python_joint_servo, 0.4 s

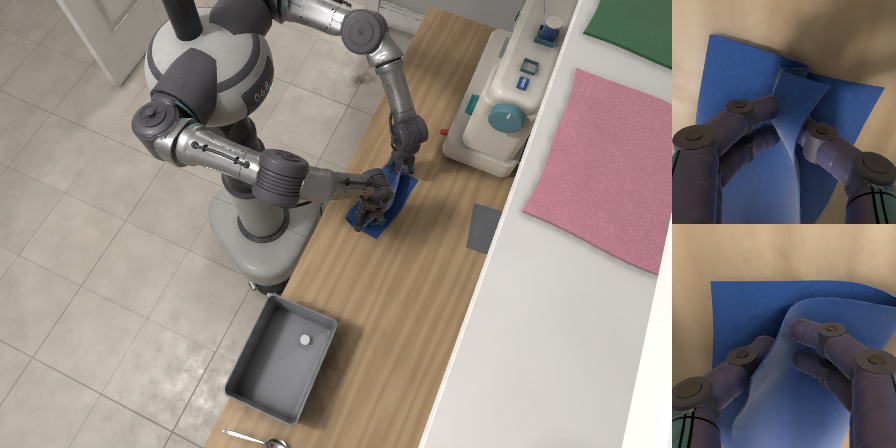R joints 97 4 40 65 -56 -51 -134, 402 -70 808, 0 0 -100, -100 0 0, 5, tips 0 -8 96, 8 8 97, -8 8 96. L joints 94 5 44 58 122 55 41, 417 81 808, 0 0 -100, 100 0 0, 2, tips 0 7 95, 8 -7 96, -8 -6 96. Torso joints 318. Camera 505 -493 1845, -15 34 -93, 91 42 0
right.servo_j([1.691, 0.068, 0.700, 1.137, -0.986, -0.883, -2.342])
right.gripper.move(0.005)
right.move_thumb(0.000, -0.008, 0.096)
right.move_index(0.008, 0.008, 0.097)
right.move_middle(-0.008, 0.008, 0.096)
left.servo_j([1.635, 0.089, 0.760, 1.015, 2.129, 0.958, 0.716])
left.gripper.move(0.002)
left.move_thumb(0.000, 0.007, 0.095)
left.move_index(0.008, -0.007, 0.096)
left.move_middle(-0.008, -0.006, 0.096)
torso.move(0.318)

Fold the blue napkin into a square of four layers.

right.servo_j([1.676, 0.050, 0.692, 1.080, -1.003, -0.859, -2.351])
right.gripper.move(0.015)
right.move_thumb(0.000, -0.014, 0.096)
right.move_index(0.008, 0.014, 0.097)
right.move_middle(-0.008, 0.013, 0.096)
left.servo_j([1.622, 0.071, 0.756, 0.962, 2.107, 0.930, 0.710])
left.gripper.move(0.011)
left.move_thumb(0.000, 0.011, 0.096)
left.move_index(0.008, -0.012, 0.097)
left.move_middle(-0.008, -0.011, 0.097)
